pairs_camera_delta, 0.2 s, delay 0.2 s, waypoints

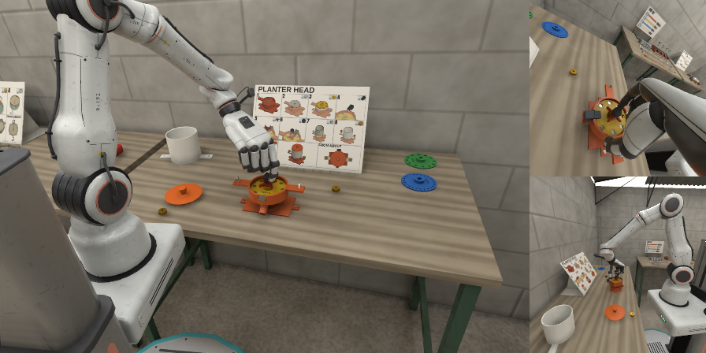R -15 -13 1025, 8 85 51, 67 34 -66, 48, tips 21 21 175, 22 118 176, 9 62 105, -14 57 94, -31 56 85. Base. Camera 627, -7 -85 -52

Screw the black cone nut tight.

position x=-11 y=+0 z=+1 rotation rx=+0.4 ry=-0.5 rz=-0.4 grip=-14 thumb thumb_x=+1 thumb_y=+0 thumb_z=+0 index index_x=+0 index_y=-8 index_z=+0 middle middle_x=+0 middle_y=+0 middle_z=+0 ring ring_x=+0 ring_y=+0 ring_z=+0 little little_x=+1 little_y=+0 little_z=-1 | base forward=+0 left=+0 turn_left=+0.0
